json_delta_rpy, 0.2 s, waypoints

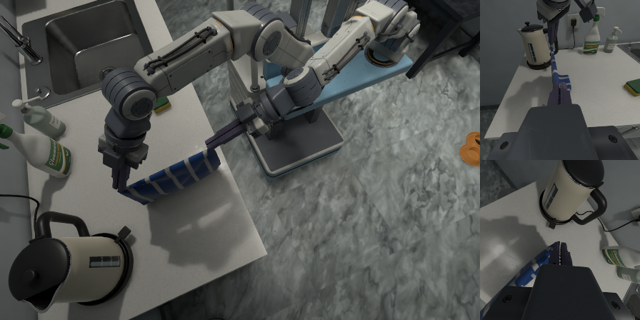R 487 -785 1118, 16 -54 -83, -69 -66 29, 2. L 472 -557 1109, -3 -91 -41, -100 3 2, 2. Camera 754 -575 1630, -38 11 -92, 39 92 -5

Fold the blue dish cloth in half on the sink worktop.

{"right": {"position": {"x": -48.4, "y": -2.7, "z": 49.4}, "rotation": {"roll": -2.2, "pitch": 1.2, "yaw": -0.6}, "grip": 0.06}, "left": {"position": {"x": -45.2, "y": -2.2, "z": 47.7}, "rotation": {"roll": -2.3, "pitch": -0.2, "yaw": -6.5}}}
